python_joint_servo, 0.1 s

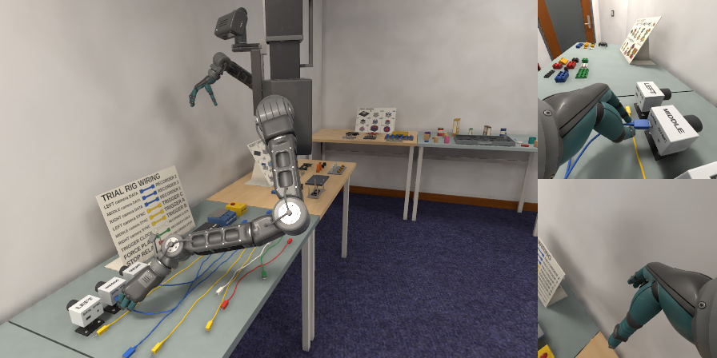R joints 111 89 -73 130 -90 91 -140, 399 -352 552, 0 0 -100, 100 0 0, 96, tips 15 -12 123, 21 106 124, 4 106 125, -13 107 122. L joints -16 37 0 96 -7 -42 111, 496 502 55, 58 -19 -79, -32 -95 -1, 2, tips 15 -35 124, 16 -59 126, 6 -44 74, -10 -40 66. Torso joints 495. Base. Camera 24 1303 681, 4 -95 -30, -100 -3 -4
right.servo_j([1.931, 1.556, -1.268, 2.264, -1.563, 1.587, -2.435])
right.gripper.move(0.096)
right.move_thumb(0.015, -0.012, 0.123)
right.move_index(0.021, 0.106, 0.124)
right.move_middle(0.004, 0.106, 0.125)
right.move_ring(-0.013, 0.107, 0.122)
left.servo_j([-0.283, 0.650, 0.006, 1.672, -0.118, -0.734, 1.935])
left.gripper.move(0.002)
left.move_thumb(0.015, -0.035, 0.124)
left.move_index(0.016, -0.059, 0.126)
left.move_middle(0.006, -0.044, 0.074)
left.move_ring(-0.010, -0.040, 0.066)
torso.move(0.495)
base.move(0.000, 0.000, 0.000)

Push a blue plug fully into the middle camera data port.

left.servo_j([-0.280, 0.647, 0.004, 1.675, -0.121, -0.739, 1.935])
left.gripper.move(0.000)
left.move_thumb(0.015, -0.037, 0.124)
left.move_index(0.016, -0.055, 0.125)
left.move_ring(-0.010, -0.041, 0.066)
base.move(0.000, 0.000, -0.001)
